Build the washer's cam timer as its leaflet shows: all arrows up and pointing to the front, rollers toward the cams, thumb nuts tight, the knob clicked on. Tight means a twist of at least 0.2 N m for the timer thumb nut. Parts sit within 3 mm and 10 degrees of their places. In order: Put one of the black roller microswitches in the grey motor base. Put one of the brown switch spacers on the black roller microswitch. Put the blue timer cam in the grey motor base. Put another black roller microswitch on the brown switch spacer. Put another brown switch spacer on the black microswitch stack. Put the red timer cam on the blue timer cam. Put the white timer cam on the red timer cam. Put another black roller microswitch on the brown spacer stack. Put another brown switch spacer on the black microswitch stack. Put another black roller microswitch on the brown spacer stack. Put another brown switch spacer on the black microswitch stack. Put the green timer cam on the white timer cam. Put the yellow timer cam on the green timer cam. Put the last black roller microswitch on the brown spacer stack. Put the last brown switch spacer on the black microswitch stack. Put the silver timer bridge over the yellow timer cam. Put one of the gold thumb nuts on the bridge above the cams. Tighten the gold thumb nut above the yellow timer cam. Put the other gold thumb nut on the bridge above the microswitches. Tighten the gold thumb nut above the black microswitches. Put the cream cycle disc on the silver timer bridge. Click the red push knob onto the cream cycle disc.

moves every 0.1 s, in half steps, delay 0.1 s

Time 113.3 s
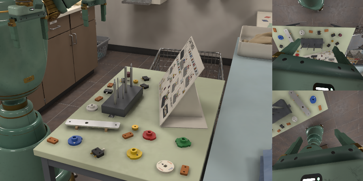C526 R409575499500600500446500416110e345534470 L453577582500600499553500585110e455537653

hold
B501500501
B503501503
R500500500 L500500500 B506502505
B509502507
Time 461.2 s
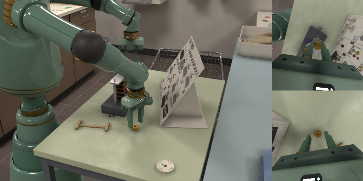C526 R499658499500600500431500427046e466562449 L494626578500600499600500492026e451561636

L500498500501530499500
L500498500500532500500
L500498500500532500500
L499498501500530500500
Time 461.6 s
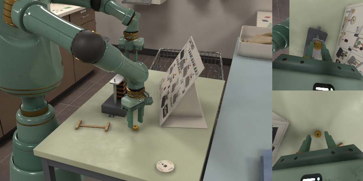C526 R499658499500600500431500427046e466562449 L494626578500600499595500469026e451563636

L499498501500530500500
L499498501499530499500
L500498500499530499500
L500498500501532499500
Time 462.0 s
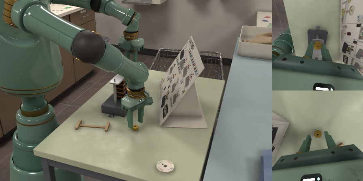C526 R499658499500600500431500427046e466562449 L494626578500600499586500448026e451564637

L500498500501526499500
hold
hold
L500498500500504500500
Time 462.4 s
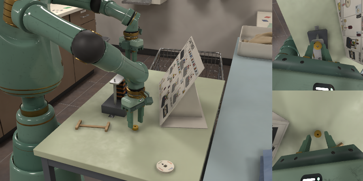C526 R499658499500600500431500427046e466562449 L494626578500600499575500434026e451565636

L499500501500528500500
L499500501500556500500
L499500501500570500500
L499500501500574497500
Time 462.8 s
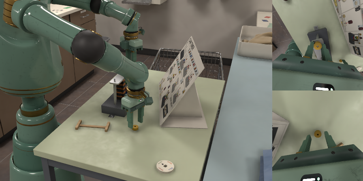C526 R499658499500600500431500427046e466562449 L494626578500600499560500420026e450566636

L499500501500574497500
L499500501500574500500
L500498500500574500500
L500498500500574500500
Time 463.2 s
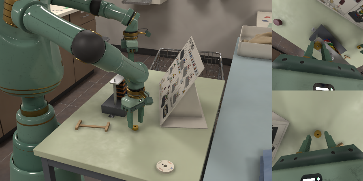C526 R499658499500600500431500427046e466562449 L494626578500600500508500400026e449569636

L500498500501574499500
L500498500501574499500
L500498500500574500500
L500500500500574500500
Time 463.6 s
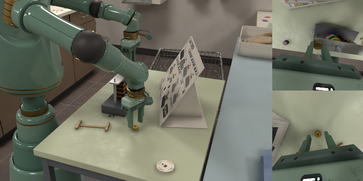C526 R499658499500600500431500427046e466562449 L494626578500600500454500411026e449571635

L499500501499576499500
L499500501499576499504
L499500501501572499500
L500500500501546499500
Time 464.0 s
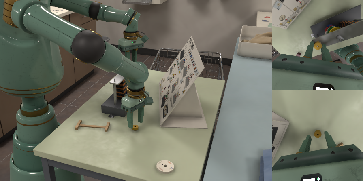C526 R499658499500600500431500427046e466562449 L494626578501600499414500449027e448574635

L499500501500518500500
hold
hold
hold
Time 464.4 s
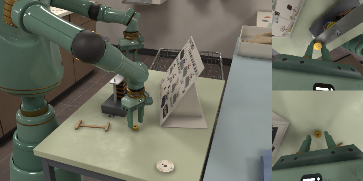C526 R499658499500600500431500427046e466562449 L494626578501600500405501468026e448575635

hold
L499500501500500500515
L499500501500500500514
hold
L499498499
hold
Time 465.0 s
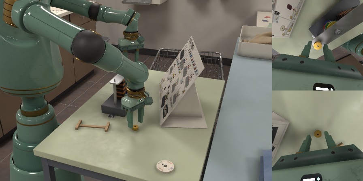C526 R499658499500600500431500427046e466562449 L494626578501600500405501467040e448575635

hold
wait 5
L500498500500488500500
L500498500500464500500
L500500500500446500500
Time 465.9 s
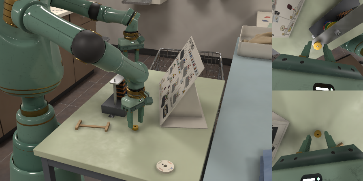C526 R499658499500600500431500427046e466562449 L494626578501600500407501464040e448574635

L500500500500440500500
L499498499500438500500
L499498499500438500500
L499500499499440501500
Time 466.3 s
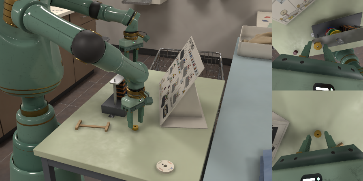C526 R499658499500600500431500427046e466562449 L494626578501600500430501428040e448572635

L500500500499438501500
L499500501500438500500
L499498501500438500500
L497498500500440500500
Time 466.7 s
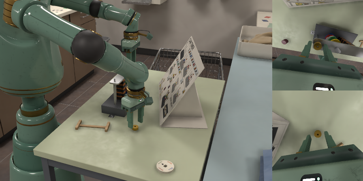C526 R499658499500600500431500427046e466562449 L494626578501600500470500405040e449570636

L499498499500440500500
L500498500500438500500
L500498500500438500500
L499500501499440501500
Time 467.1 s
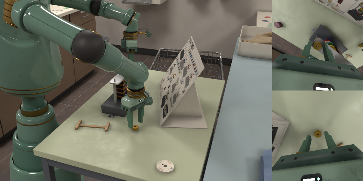C526 R499658499500600500431500427046e466562449 L494626578501600500516500401040e450568636

L497500500499440501500
L499500501500438500500
L500498500500438500500
L500498500500438500500
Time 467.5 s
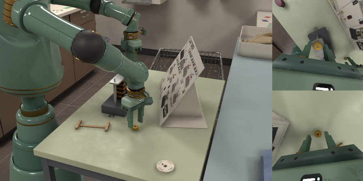C526 R499658499500600500431500427046e466562449 L494626578500600500559500419040e450566636

L499500499500440500500
L499498499499440501500
L499498499499440501500
L500500500500438500500
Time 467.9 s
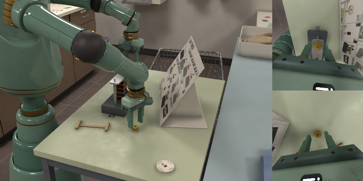C526 R499658499500600500431500427046e466562449 L494626578500600499589500454040e451563636

L500500500500438500500
L497498500499438501500
L497498500499440501500
L499498501500440500500
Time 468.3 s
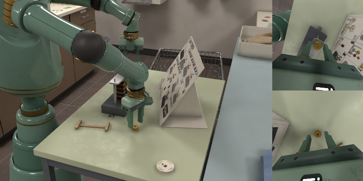C526 R499658499500600500431500427046e466562449 L494626578500600499600500499040e451561636

L500498500500450500500
L500498500500474500500
hold
hold
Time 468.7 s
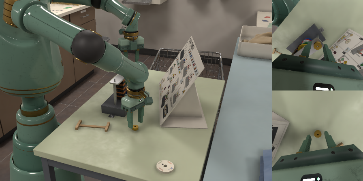C526 R499658499500600500431500427046e466562449 L494626578500600499595500533040e452559636

hold
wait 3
L497500500500500500493
hold
L500500500500500500493
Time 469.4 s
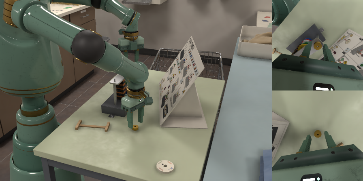C526 R499658499500600500431500427046e466562449 L494626578500600499595500532033e452559636

hold
L499498499500500500493
hold
hold
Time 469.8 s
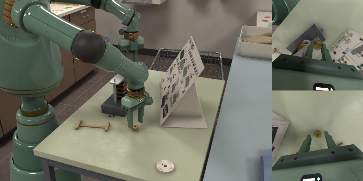C526 R499658499500600500431500427046e466562449 L494626578500600499595500533026e452559636

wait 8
L499498501
hold
hold
hold
hold
hold
hold
hold
L497498500500516500500
L497498500500546500500
L499498499500572500504
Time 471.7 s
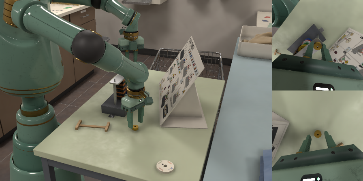C526 R499658499500600500431500427046e466562449 L494626578500600499597500524027e452559637

L499498499501580499500
L499500499501580499500
L499500499501580499500
L500500500501582499500
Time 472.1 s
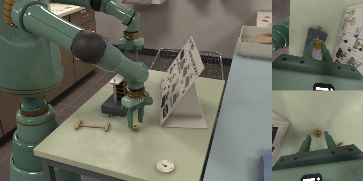C526 R499658499500600500431500427046e466562449 L494626578500600499594500467027e451562636

L500500500499580499500
L500500500499580499500
L501500501500580497500
L500498500501580499500
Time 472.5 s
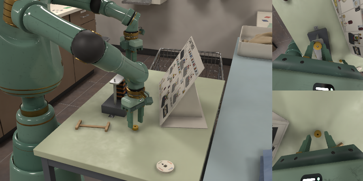C526 R499658499500600500431500427046e466562449 L494626578500600500559500419027e450566636

L499498499500580500500
L496498498500580500500
L499498499499582499500
L500498500499582499500
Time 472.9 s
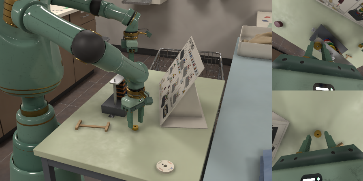C526 R499658499500600500431500427046e466562449 L494626578500600500503500400027e450568636

L500500500499578499500
L499500499500580497500
L499500499500580500500
L497500500500580500500
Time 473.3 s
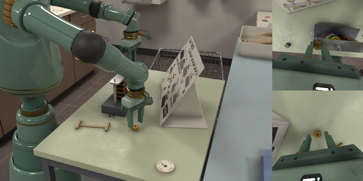C526 R499658499500600500431500427046e466562449 L494626578501600500446501416026e449571635

L499500501500580500500
L500500500500582500500
L500500500500564500500
L500500500500532500500
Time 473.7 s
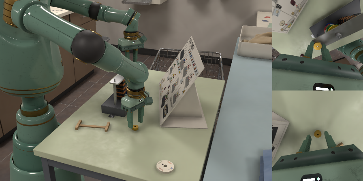C526 R499658499500600500431500427046e466562449 L494626578501600500408500460026e448574635

hold
hold
L500500500500500500514
hold
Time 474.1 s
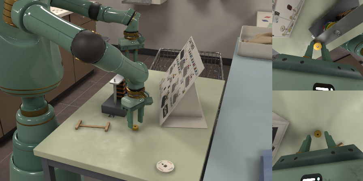C526 R499658499500600500431500427046e466562449 L494626578501600499406500467027e448574634

hold
hold
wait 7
L499498501500488500500
L497498500500464500500
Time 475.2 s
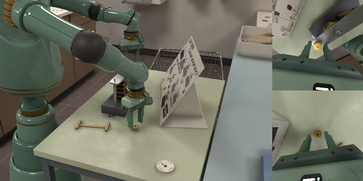C526 R499658499500600500431500427046e466562449 L494626578500600499406500466040e448574634

L497498500500446500500
L500500500500440500500
L500500500499438501500
L499498499499438501500
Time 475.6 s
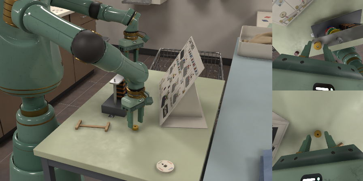C526 R499658499500600500431500427046e466562449 L494626578501600500427500432040e448573635

L500498500500438500500
L500498500500438500500
L497500500500438500500
L497500500500440500500
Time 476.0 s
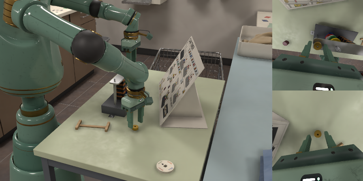C526 R499658499500600500431500427046e466562449 L494626578500600499465499406040e449571636

L500498500500440500500
L500498500500438500500
L500500500499438501500
L500500500499440501500
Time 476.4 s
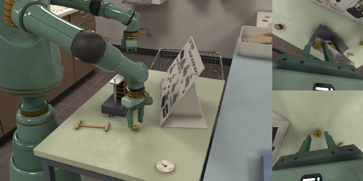C526 R499658499500600500431500427046e466562449 L494626578501600499511499401040e450568636

L499498501500440500500
L497498500500438500500
L499500499500438500500
L500498500500440500500
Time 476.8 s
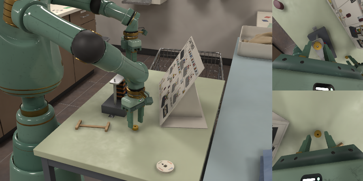C526 R499658499500600500431500427046e466562449 L494626578501600499554499416040e450566637

L500498500499438501500
L497500500499438501500
L499500501500440500500
L500498500500440500500
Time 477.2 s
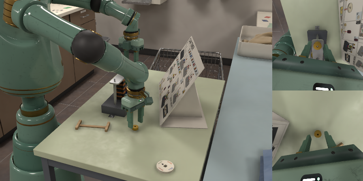C526 R499658499500600500431500427046e466562449 L494626578501600499586499449040e451564637

L500498500500438500500
L497498500499438501500
L497498500499440501500
L500498500500440500500
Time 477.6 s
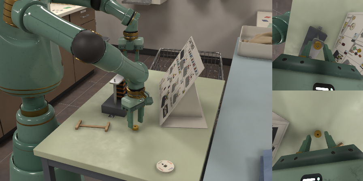C526 R499658499500600500431500427046e466562449 L494626578501600499600499493040e451561637

L500500500501438501500
L500500500499450501500
L500498500500474500500
hold
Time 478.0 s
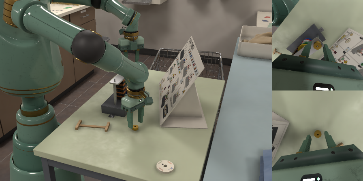C526 R499658499500600500431500427046e466562449 L494626578501600499595500533040e452559636

L497500500
hold
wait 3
L499498501500500500493
hold
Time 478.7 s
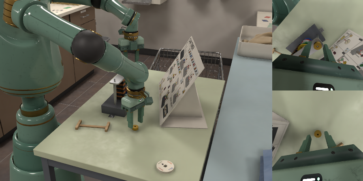C526 R499658499500600500431500427046e466562449 L494626578501600499594500533040e452559636

L500498500500500500493
L499500499
L499500499500500500493
hold
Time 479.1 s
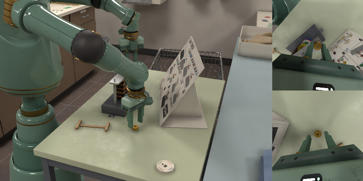C526 R499658499500600500431500427046e466562449 L494626578500600499594500533026e452559636

hold
hold
hold
hold
hold
L500498500
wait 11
L500498500499516499500
L500498500499548499500
L499500501500572500504
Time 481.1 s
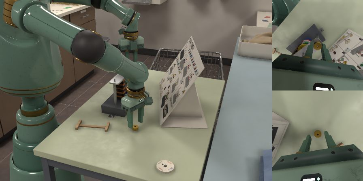C526 R499658499500600500431500427046e466562449 L494626578501600499596500530026e452559637

L499500501501578499500
L500500500501578499500
L499500499501580499500
L500500500500582497500
